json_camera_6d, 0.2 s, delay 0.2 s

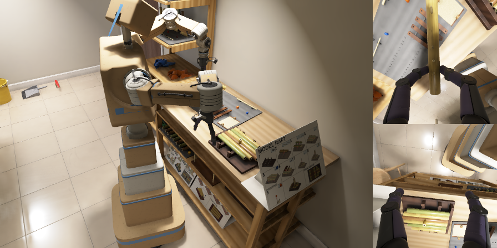R 89 56 1267, -3 83 56, -59 -47 66, 126, tips 0 -74 146, 0 74 147. L 108 -288 1611, 4 80 59, -23 58 -78, 17, tips 0 16 145, 0 -18 146. Base. Camera 1010, 1 -80 -60
{"right": {"position": [0.089, 0.056, 1.267], "rotation": [-0.805, 0.310, -0.506, -0.592, -0.467, 0.657], "gripper": 0.126, "thumb": [0.000, -0.074, 0.146], "index": [0.000, 0.074, 0.147]}, "left": {"position": [0.108, -0.288, 1.611], "rotation": [0.972, 0.111, -0.209, -0.234, 0.583, -0.778], "gripper": 0.017, "thumb": [0.000, 0.016, 0.145], "index": [0.000, -0.018, 0.146]}, "base": [0.000, 0.000, 0.000]}

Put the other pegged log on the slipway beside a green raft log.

{"right": {"position": [0.089, 0.057, 1.266], "rotation": [-0.805, 0.311, -0.505, -0.592, -0.467, 0.657], "gripper": 0.126, "thumb": [0.000, -0.074, 0.146], "index": [0.000, 0.074, 0.147]}, "left": {"position": [0.108, -0.288, 1.610], "rotation": [0.972, 0.110, -0.210, -0.234, 0.585, -0.777], "gripper": 0.002, "thumb": [0.000, -0.013, 0.129], "index": [0.000, 0.025, 0.119]}, "base": [-0.006, -0.003, -0.163]}
